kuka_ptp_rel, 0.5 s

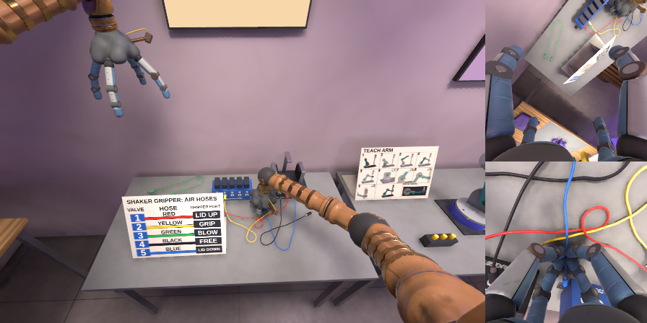R joints 32 49 -88 73 48 -77 -23, 724 -123 20, 6 2 -100, 39 92 5, 5, tips 0 -12 177, 12 0 176, 0 13 177, -14 0 177. L joints 46 106 -78 76 -76 105 -56, 765 336 657, 0 0 -100, 0 -100 0, 195, tips 0 110 179, 110 0 179, 0 -110 179, -110 0 179. Torso joints 514. Base. Camera 121 -2 962, 72 -3 -70, -4 -100 0

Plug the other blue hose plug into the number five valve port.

R: PTP_REL {A1 2.98, A2 -1.32, A3 -0.89, A4 4.10, A5 -3.61, A6 2.61, A7 1.75}
R: GRIP(0.0)
